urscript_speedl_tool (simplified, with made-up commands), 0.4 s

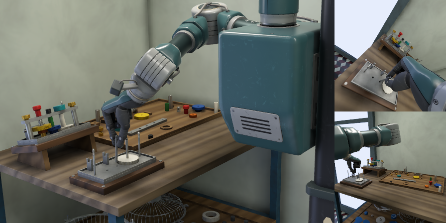R -134 427 1268, -6 100 6, -76 -8 64, 0, tips 16 35 125, 17 50 125, 7 45 63, -10 43 56, -22 42 50. Camera 518, -1 27 96, 100 3 0

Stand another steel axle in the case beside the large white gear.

speedl(in_tool([-0.002, 0.011, 0.013, 0.16, 0.03, 0.00]), a=5)
rq_move(255)
set_thumb([0.000, 0.000, 0.000])
set_index([0.000, 0.000, 0.000])
set_middle([0.000, 0.000, 0.000])
set_ring([0.000, 0.000, 0.000])
set_little([0.000, 0.000, 0.000])
